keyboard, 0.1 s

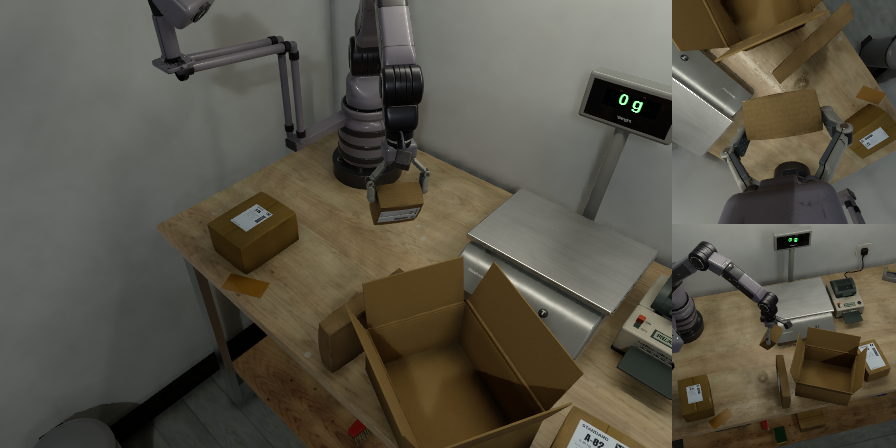R 90 545 697, 1 100 -6, -97 0 -23, 82. Camera 851, -2 66 75, 100 3 0

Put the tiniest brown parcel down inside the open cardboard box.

> d8 r6 s21 k3 l1 x9
